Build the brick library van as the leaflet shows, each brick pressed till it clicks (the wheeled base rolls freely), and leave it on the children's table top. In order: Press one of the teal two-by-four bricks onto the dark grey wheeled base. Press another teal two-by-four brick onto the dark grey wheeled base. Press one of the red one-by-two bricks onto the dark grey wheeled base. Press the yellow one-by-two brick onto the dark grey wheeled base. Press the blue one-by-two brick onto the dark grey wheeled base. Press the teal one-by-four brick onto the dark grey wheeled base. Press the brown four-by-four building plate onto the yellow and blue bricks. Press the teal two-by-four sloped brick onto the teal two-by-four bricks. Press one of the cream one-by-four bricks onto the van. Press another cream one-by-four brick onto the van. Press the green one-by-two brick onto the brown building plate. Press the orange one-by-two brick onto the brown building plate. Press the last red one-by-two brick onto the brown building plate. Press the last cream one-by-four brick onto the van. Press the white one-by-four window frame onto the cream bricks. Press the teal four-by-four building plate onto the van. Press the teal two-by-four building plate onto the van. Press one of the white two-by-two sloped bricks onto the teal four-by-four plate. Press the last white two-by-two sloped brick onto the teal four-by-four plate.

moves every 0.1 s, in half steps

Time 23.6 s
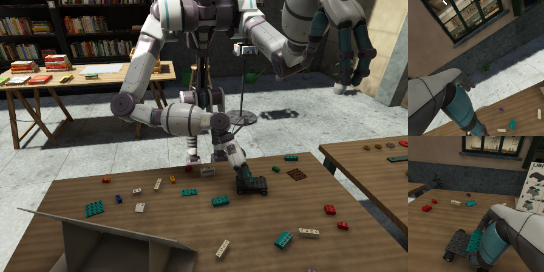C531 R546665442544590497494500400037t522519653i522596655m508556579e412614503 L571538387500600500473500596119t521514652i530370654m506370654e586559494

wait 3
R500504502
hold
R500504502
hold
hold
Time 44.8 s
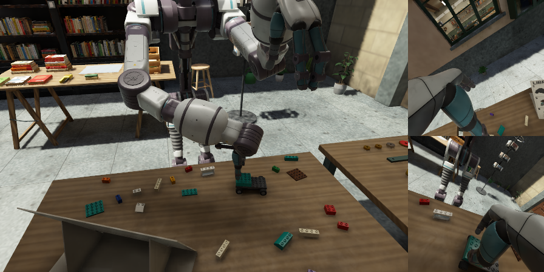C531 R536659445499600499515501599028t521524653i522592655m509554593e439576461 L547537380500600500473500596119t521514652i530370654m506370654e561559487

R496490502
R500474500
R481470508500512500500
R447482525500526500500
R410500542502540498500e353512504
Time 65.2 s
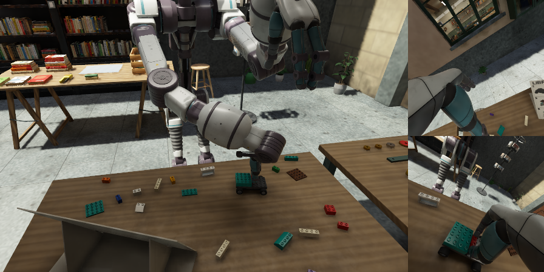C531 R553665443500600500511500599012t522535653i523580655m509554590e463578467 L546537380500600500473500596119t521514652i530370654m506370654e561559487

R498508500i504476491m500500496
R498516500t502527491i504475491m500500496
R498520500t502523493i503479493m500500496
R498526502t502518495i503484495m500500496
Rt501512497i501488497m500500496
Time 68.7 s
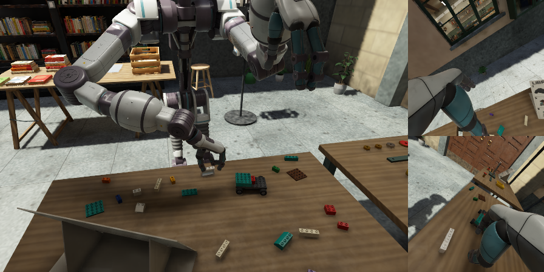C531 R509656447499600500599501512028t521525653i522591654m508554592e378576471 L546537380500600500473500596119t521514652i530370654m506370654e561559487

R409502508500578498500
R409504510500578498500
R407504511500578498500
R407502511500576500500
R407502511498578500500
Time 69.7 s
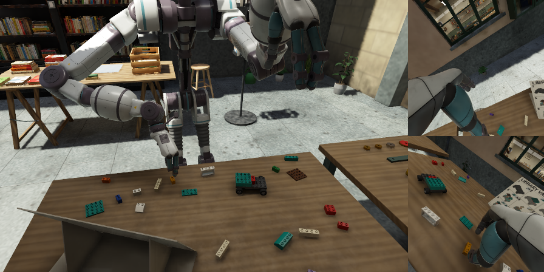C531 R466663452502600501541500409028t521525653i522591654m508554592e344584503 L546537381500600500473500596119t521514652i530370654m506370654e561559487

R494542499e509518507
R500520500
hold
R500502502500500502500
hold
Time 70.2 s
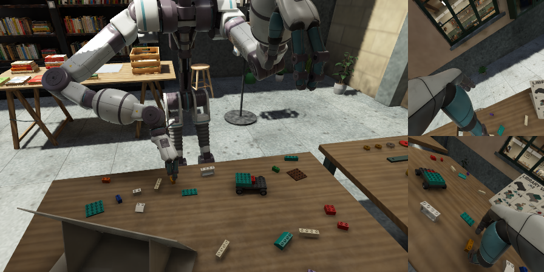C531 R466667452500600500541500409028t521525653i522591654m508554592e345586504 L546537380500600500473500596119t521514652i530370654m506370654e561559487

hold
hold
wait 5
R500500498
hold
hold
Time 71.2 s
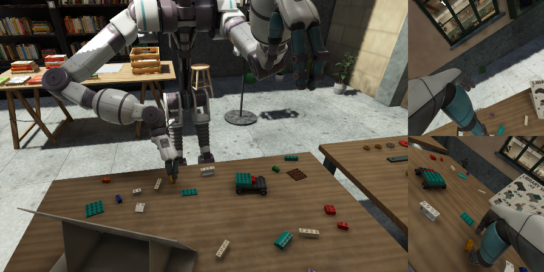C531 R466666451500600500541500409028t521525653i522591654m508554592e345586504 L546537380500600500473500596119t521514652i530370654m506370654e561559487

hold
R502518502
R504534502
R504544504
R504538502
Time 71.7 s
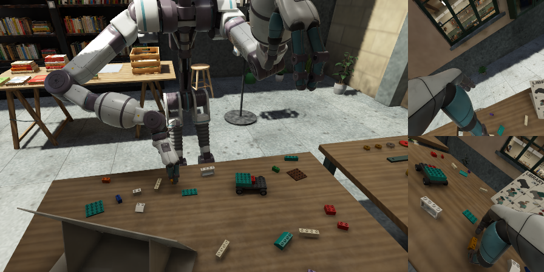C531 R466673452500600500541501409028t521525653i522591654m508554592e346589505 L546537380500600500473500596119t521514652i530370654m506370654e561559487

R502526502
hold
hold
Rt500502500i500499500
Rt500505500i500496500
Rt500508500i501492500
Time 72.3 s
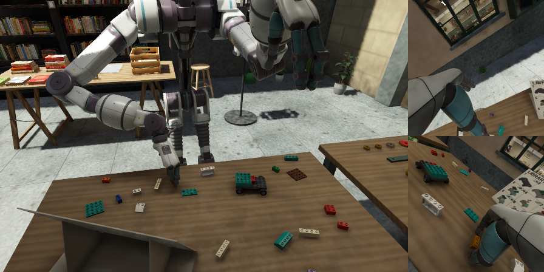C531 R466675452500600500541500409025t521527653i522591654m508554592e347590506 L546537380500600500473500596119t521514652i530370654m506370654e561559487

Rt500510500i501490500
Rt500501500i500498500
Rt501511498i502489498m500500498
Rt502523493i503477493m500499496
Rt503532489i505469489
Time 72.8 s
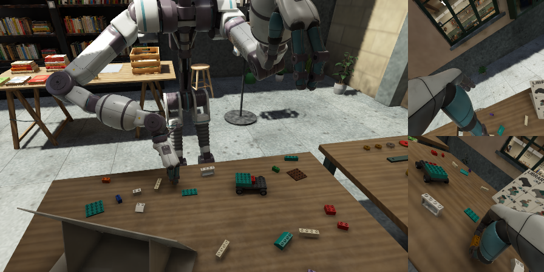C531 R466675452500600500541500409012t521535652i523582654m508554591e347590506 L546537380500600500473500596119t521514652i530370654m506370654e561559487

Rm500500496
Rt504531490i505470489m500500496
Rm500500496
Rm500500496
Rt504530489m500500496
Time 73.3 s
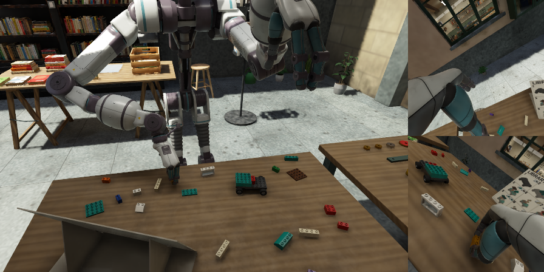C531 R466675452500600500541500409011t521536653i523581654m508554584e347590506 L546537380500600500473500596119t521514652i530370654m506370654e561559487

Rt504529490i505471490m500500496
R500490500t504527491i505472491m500500497
R500470500m500501498
R504446498500502500500t504526491i504474491m500501498e493478487
R514426499t504524492i503475491m500502498e498476480
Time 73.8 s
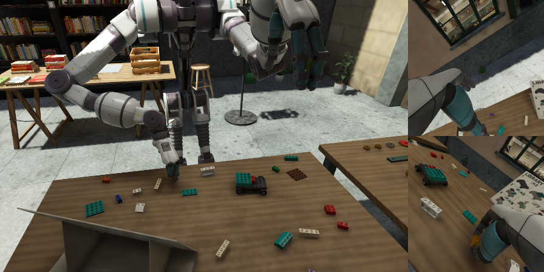C531 R466671452500600500541500409011t521536653i524581655m509554580e346588505 L546537380500600500473500596119t521514652i530370654m506370654e561559487

R532420497500504500500t504523493i503477492e517492473
R559424493500510500500t504522494i504478493e544516464
R589444492500514500500e581544453
R618468489500518502500t503522493e615566446
R633488490500520502500t503521493i503479493e641576449
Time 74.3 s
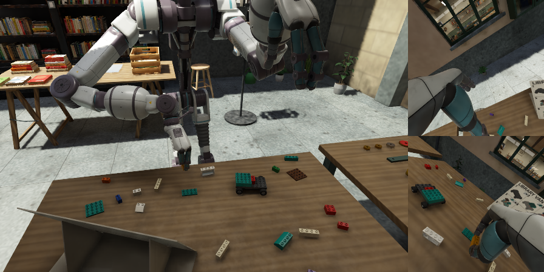C531 R483654450501600500532500405013t521536653i524581655m508556578e359594495 L546537380500600500473500596119t521514652i530370654m506370654e561559487

R637498491500520502500e651572456
R636500488500522502500t503522493e652562464
R633502490500522500500t503525492i503476492e655554470
R634498488498522500500t504527491i504474491e657544476
R634498488498520500500e656534482
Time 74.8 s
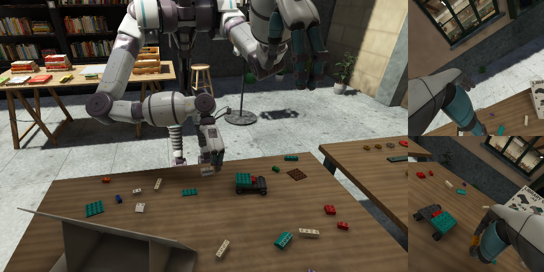C531 R516654447500600501514501401013t522536653i523581654m508556578e397609487 L546538380500600500473500596119t521514652i530370654m506370654e561559487

R636498486498520502500e658522489
R638498489498522500500e659512493
R631500490498520500500
R620500489498518500500
R592504486498514500500
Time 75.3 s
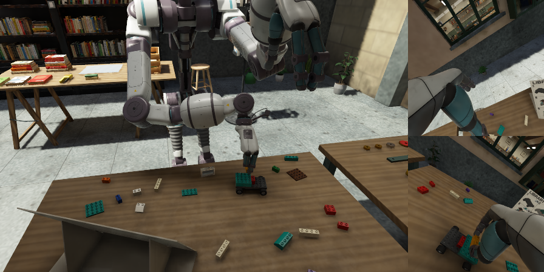C531 R546653444500600501498501400012t522536653i524581655m508556578e435612485 L546538380500600500473500596119t521514652i530370654m506370654e561559487

R557514489498508500500t504525492i503475491
R525524492498504500500
R506528497e506502505
R498524498e496502502
hold
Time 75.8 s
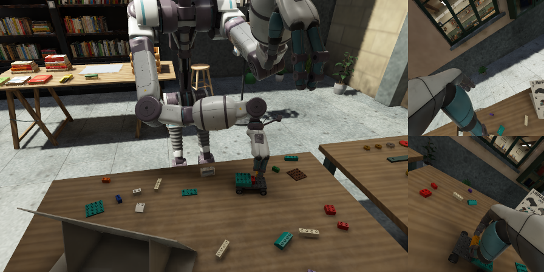C531 R556658442500600500492500400013t522536653i524581654m508556578e444611487 L546537380500600500473500596119t521514652i530370654m506370654e561559487

hold
hold
hold
hold
hold
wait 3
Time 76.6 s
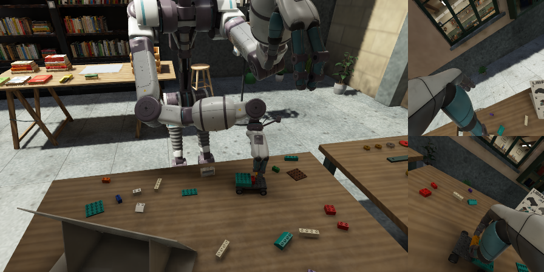C531 R556658442500600500492500400013t522536653i524581654m508556578e444612487 L546537380500600500473500596119t521514652i530370654m506370654e561559487

R502508498498502502500
R502518498498504504500
R502526498
R500528498
R500524500
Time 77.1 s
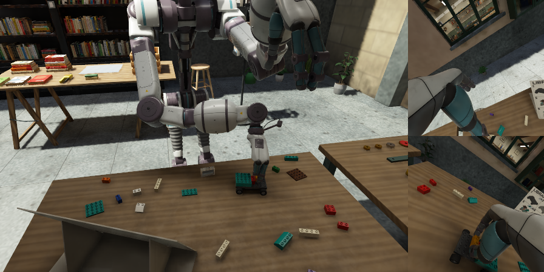C531 R557663442498600499491499400013t522536653i524581654m508556578e446613488 L546537380500600500473500596119t521514652i530370654m506370654e561559487

R498518500
R498512500
R498508502
R500506502
hold
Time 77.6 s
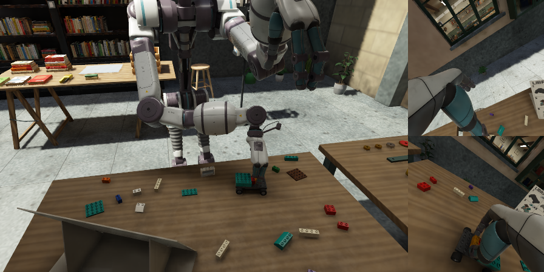C531 R556666442498600499491499400013t522536653i524581654m508556578e445614489 L546537380500600500473500596119t521514652i530370654m506370654e561559487

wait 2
R500502498
R500504498
R500506502
R500506504
R499506506
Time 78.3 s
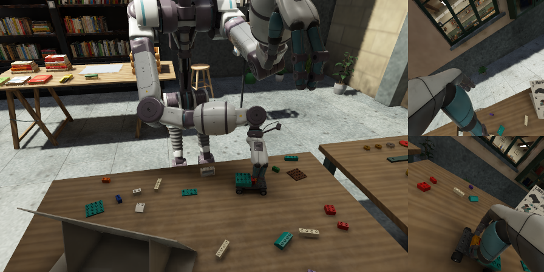C531 R556666442498600499491499400012t522536653i524581654m508556578e445614489 L546537380500600500473500596119t521514652i530370654m506370654e561559487

hold
R500506502t504526491
R498506498
Rt505527491i504473490
R498506500
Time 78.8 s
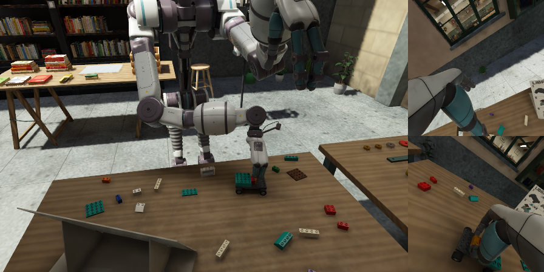C531 R556666442498600499491499400012t522536652i524581654m508556578e445614489 L546537381500600500473500596119t521514652i530370654m506370654e561559487

Rt505528491
hold
hold
R500504500
R500502500
R498498500
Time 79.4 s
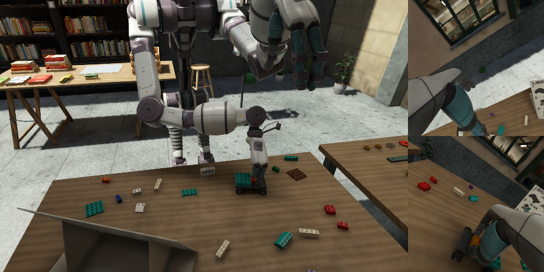C531 R556666442498600499491499400012t523536653i524581654m508556578e445614489 L546538380500600500473500596119t521514652i530370654m506370654e561559487

R498496500
R498492500
R500490500t503527491
hold
hold
